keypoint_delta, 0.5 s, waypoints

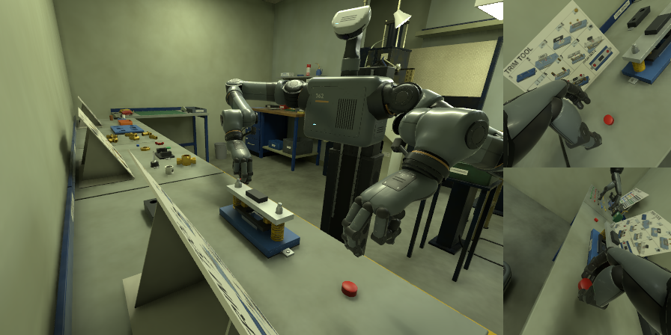R -23 305 811, -1 100 -1, 34 -1 -94, 20, tips 17 29 123, 25 66 124, 6 66 124, -13 42 57. L 220 254 375, 1 100 0, 95 -1 32, 63, tips 17 -7 124, 27 -86 125, 6 -86 125, -13 -40 66. Base. Camera 1232, 1 31 95, 100 -2 0

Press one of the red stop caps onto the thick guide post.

R499431407522499488482499515t501512496i499494498m500494498r500499500 L500500500495501498504501501t500500500i500500500m500501500r500500499 B500500500
